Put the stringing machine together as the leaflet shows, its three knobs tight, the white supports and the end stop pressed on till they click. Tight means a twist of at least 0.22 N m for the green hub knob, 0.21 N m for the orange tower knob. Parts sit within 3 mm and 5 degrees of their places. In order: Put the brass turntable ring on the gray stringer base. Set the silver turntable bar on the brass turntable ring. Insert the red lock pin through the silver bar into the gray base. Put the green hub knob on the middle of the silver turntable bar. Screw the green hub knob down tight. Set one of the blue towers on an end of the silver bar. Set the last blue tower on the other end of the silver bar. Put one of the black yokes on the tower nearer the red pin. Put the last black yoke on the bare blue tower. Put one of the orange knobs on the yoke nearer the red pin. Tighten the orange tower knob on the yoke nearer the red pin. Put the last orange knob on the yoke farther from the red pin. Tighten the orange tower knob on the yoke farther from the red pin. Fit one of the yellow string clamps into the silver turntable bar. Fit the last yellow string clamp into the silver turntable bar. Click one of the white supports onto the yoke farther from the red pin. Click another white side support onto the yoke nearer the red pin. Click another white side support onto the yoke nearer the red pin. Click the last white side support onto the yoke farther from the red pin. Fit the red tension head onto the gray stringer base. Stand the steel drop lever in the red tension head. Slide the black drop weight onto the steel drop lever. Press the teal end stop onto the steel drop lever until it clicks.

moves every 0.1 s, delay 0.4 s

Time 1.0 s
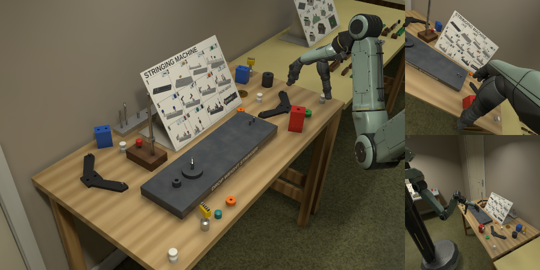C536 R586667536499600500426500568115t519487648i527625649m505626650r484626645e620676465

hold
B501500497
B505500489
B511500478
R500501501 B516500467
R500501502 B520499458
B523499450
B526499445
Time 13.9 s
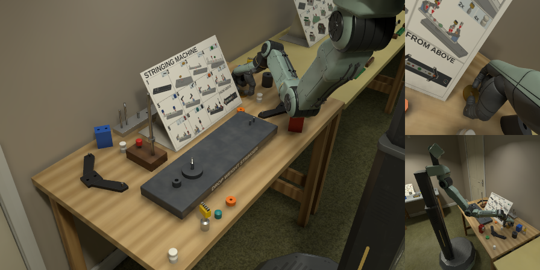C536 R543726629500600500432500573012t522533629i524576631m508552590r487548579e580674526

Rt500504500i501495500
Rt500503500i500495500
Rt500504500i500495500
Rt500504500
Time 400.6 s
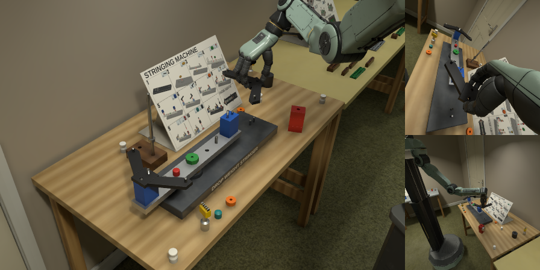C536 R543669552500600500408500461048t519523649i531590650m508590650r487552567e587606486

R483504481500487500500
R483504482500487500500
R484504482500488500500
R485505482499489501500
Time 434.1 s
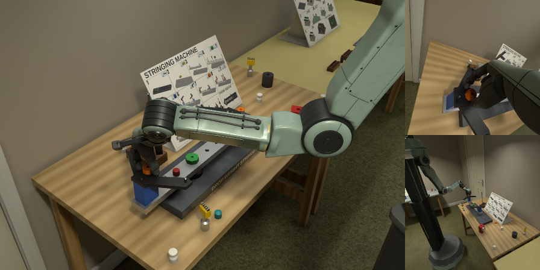C536 R464682455500600500469500595003t501540649i540571650m508554583r487551575e563626421

R500500500t512505499i493496498
Rt513505498i492496497
Rt514506498i492495498
Rt513508497i492494497
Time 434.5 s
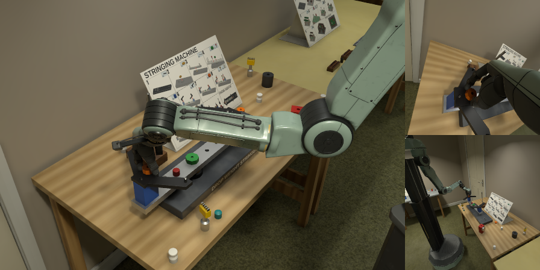C536 R464682455500600500469500595003t503540648i537570650m508554583r487551575e563626421

Rt512510498i494492498
Ri496491498
Rt504500500i498501500
Rt502497499i499504499
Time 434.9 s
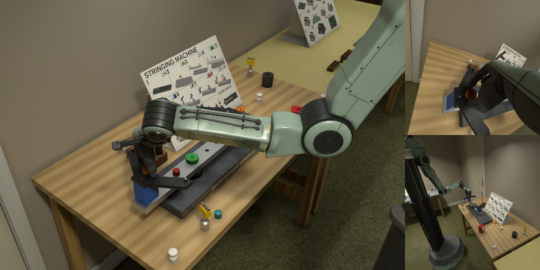C536 R463682455500600500469500595012t512534649i528576650m508554583r487551575e563626421

Rt500497499i501504499
Rt493499500i506501500
Rt486503500i514497500
Rt482508500i517492500
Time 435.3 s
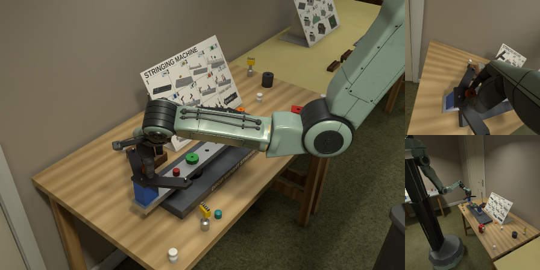C536 R464682455500600500469500595014t521532649i521578650m508554583r487551575e563626421

Rt487510500i513490500
Rt495510500i504491500
Rt504510499i497491498
Rt508510499i494491498
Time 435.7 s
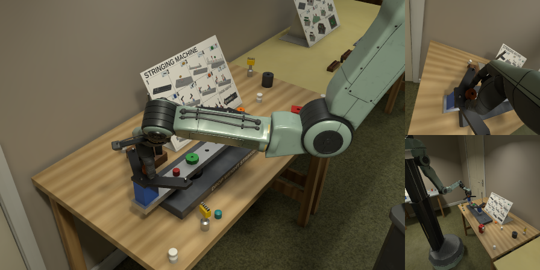C536 R463682455500600500469500595017t513531648i528581650m508554583r487551575e563626421

Rt509507500i495494499
Rt509505500i495495499
Rt510505499i495496498
Rt511505498i494496497
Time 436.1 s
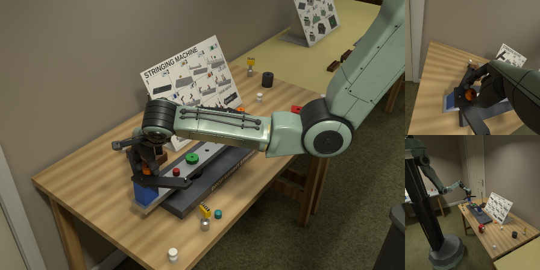C536 R464682454500600500469500595001t502541649i539569650m508554583r487551575e563626421

Rt512505498i492496497
Rt513506498i491496497
Rt514507498i492494498
Rt512509498i493493498
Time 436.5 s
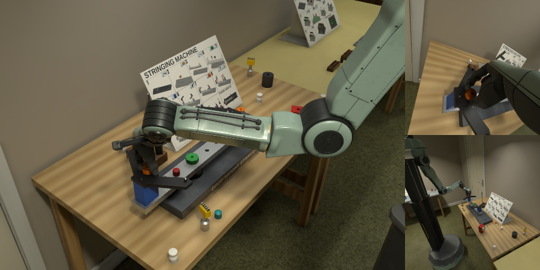C536 R464682455499600500469500595004t504539649i536570650m508554583r487551575e563626421

Rt510510498
Rt504501499i496500499
Rt502498499i498502499
Rt501497499i499503499
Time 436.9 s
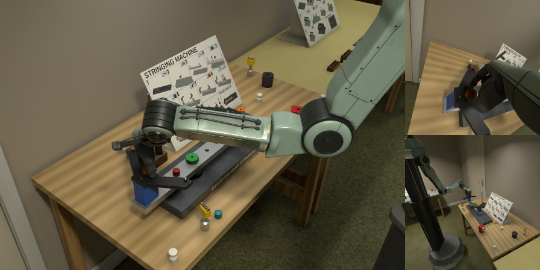C536 R463682455500600500469500595013t514533649i527577650m508554583r487551575e563626421

Rt496498500i504502500
Rt488501500i511499500
Rt482506500i517494500
Rt483510500i515491500
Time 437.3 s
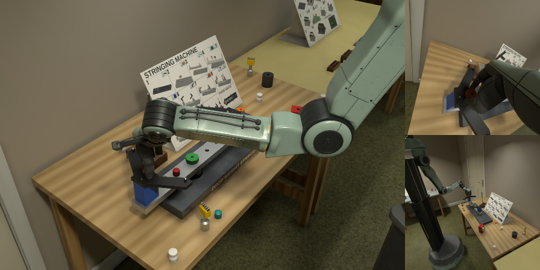C536 R463682455500600500469500595016t521531648i520580650m508554583r487551575e563626421

Rt492510500i508491500
Rt501509500i499491499
Rt507510499i494491498
Rt508510499i494492498
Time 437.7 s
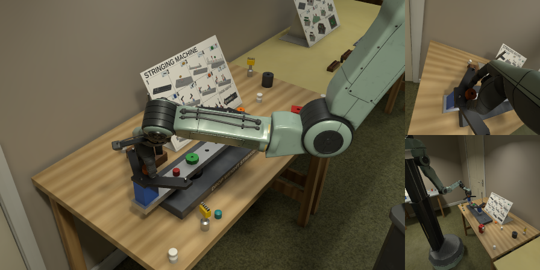C536 R464682455500600500469500595015t509532648i532579650m508554583r487551575e563626421

Rt509506500i496495499
Rt510505499i496495498
Rt511504499i494496498
Rt512505498i493497497
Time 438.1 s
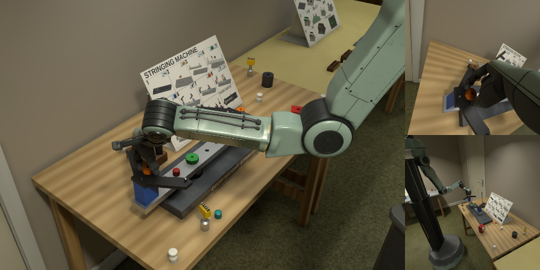C536 R464682454500600500469500595001t502541648i538569650m508554583r487551575e563626421

Rt513505498i492496497
Rt513507498i492495498
Rt513508498i493494498
Rt511509498i494492498
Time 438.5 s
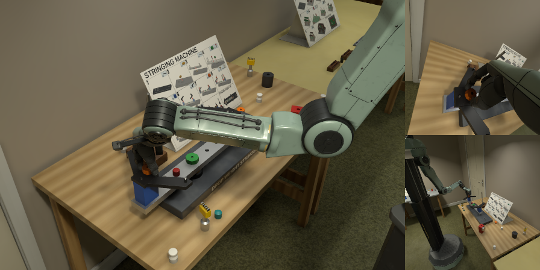C536 R464682455500600500469500595004t505539648i535571650m508554583r487551575e563626421

Rt509510497
Rt504499499i498502499
Rt502496499i499504499
Rt499497500i502503500
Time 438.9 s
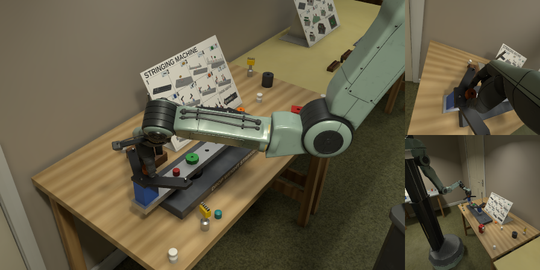C536 R464682455500600500469500595012t515534649i525577650m508554583r487551575e563626421

R500500500t491499500i508501500
Rt484504500i515496500
Rt482509500i516492500
Rt488510500i511491500
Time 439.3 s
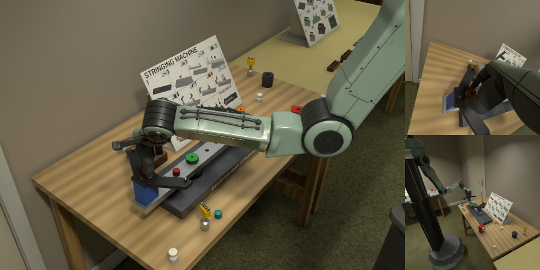C536 R463682455500600500469500595016t521531648i521580650m508554583r487551575e563626421

Rt497509500i502491499
Rt505509499i496491498
Rt508510499i494491498
Rt509507500i496495499
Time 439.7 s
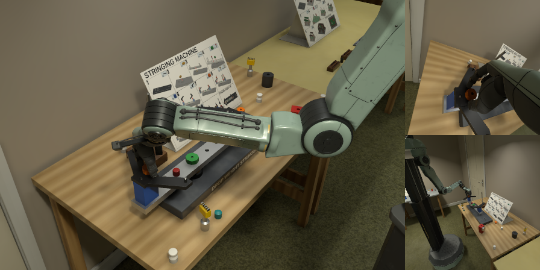C536 R463682455500600500469500595012t505534648i536577650m508554583r487551575e563626421

Rt509506500i495495499
Rt511505499i495496498
Rt512505499i494497498
Rt513506498i493496497
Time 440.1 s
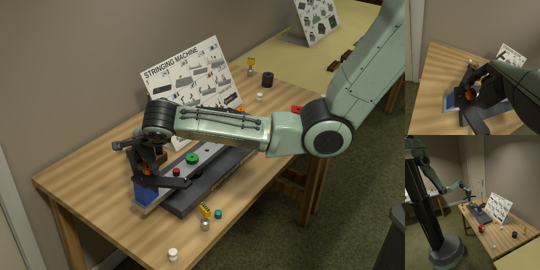C536 R464682454500600500469500595001t502541648i537569649m508554583r487551575e563626421

Rt513507498i492496498
Rt513508498i492494498
Rt512509498i493493498
Rt510510497
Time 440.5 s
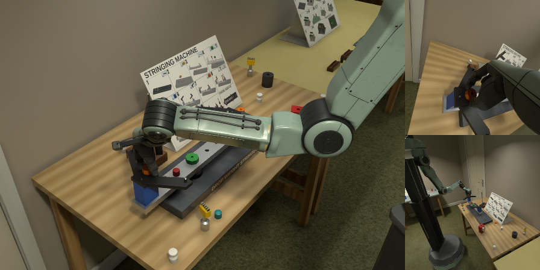C536 R464682455500600500469500595008t507536649i533573650m508554583r487551575e563626421

Rt505500499i497501499
Rt503497499i499504499
Rt501497500i500504500
Rt495498500i505502500
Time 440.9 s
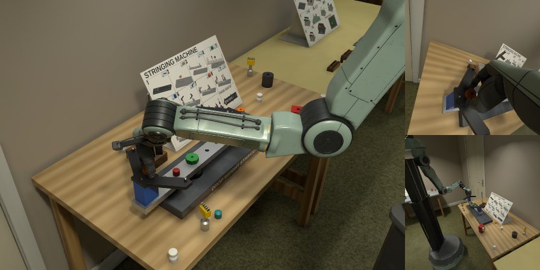C536 R464682455500600500469500595013t517533649i523577650m508554583r487551575e563626421

Rt486502500i512498500
Rt482508500i517493500
Rt484510500i514491500
Rt494510500i506491500
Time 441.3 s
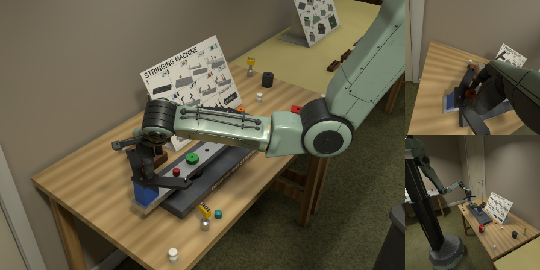C536 R463682455500600500469500595018t521530648i521581650m508554583r487551575e563626421

Rt503509499i498491499
Rt508510499i494491498
R500500500t509507499i495494498
Rt509506500i495495498
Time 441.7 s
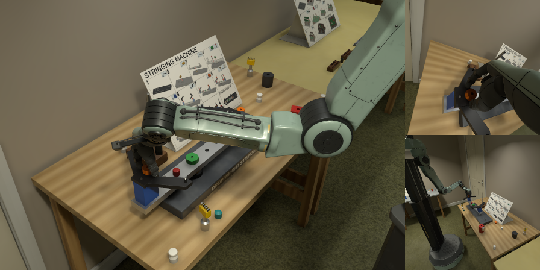C536 R463682455500600500469500595009t502536649i539575650m508554583r487551575e563626421

Rt510505500i495496498
Rt511505499i494496498
Rt512505498i493496497
Rt513506498i492495497
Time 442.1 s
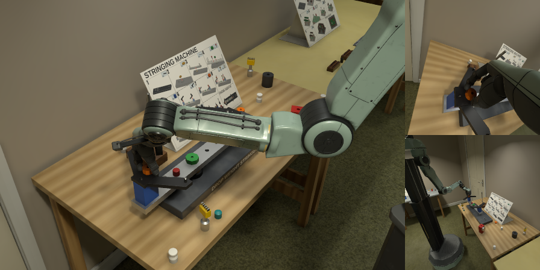C536 R464682454500600500469500595001t502541648i538569650m508554583r487551575e563626421

Rt513507498i491494498
Rt513509498i493493498
Rt511510497i495492497
Rt505501499i496500499
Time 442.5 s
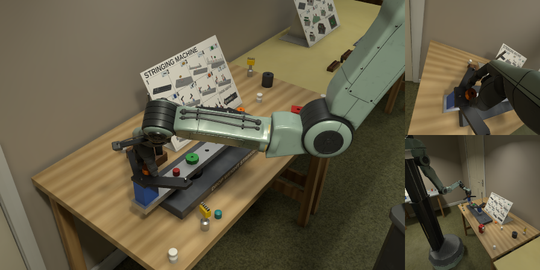C536 R464682454500600500469500595008t507536649i533573650m508554583r487551575e563626421

Rt503498499i498502499
Rt502497500i499504500
Rt499498500i503503500
Rt490500500i510500500
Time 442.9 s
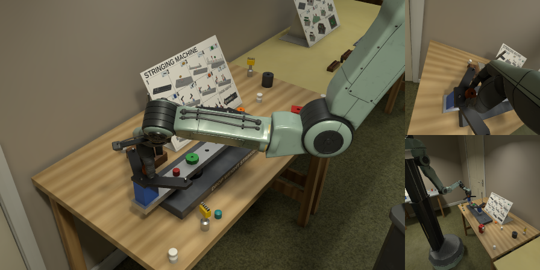C536 R464682455500600500469500595014t520533649i522578650m508554583r487551575e563626421

Rt483505500i516495500
Rt482510500i516491500
Rt490510500i509491500
Rt499510499i501491499
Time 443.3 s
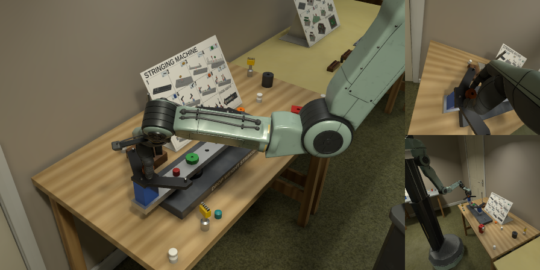C536 R463682455500600500469500595018t521530648i521582650m508554583r487551575e563626421

Rt506509499i495491498
Rt508510499i494491498
Rt508506500i495494499
Rt509505499i495495498
